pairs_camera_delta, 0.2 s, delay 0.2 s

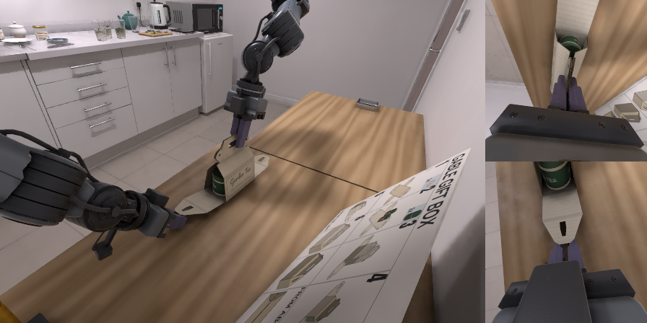R -149 131 555, 36 32 88, 81 37 -46, 12. L -14 -52 644, -22 92 33, 81 36 -47, 8. Base. Camera 451, 6 -83 -56

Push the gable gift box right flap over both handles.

R: position x=+0 y=+0 z=+0 | L: position x=-5 y=+4 z=-2 rotation rx=+1.7 ry=+0.6 rz=-0.7 grip=-3 | base forward=+0 left=+0 turn_left=+0.0
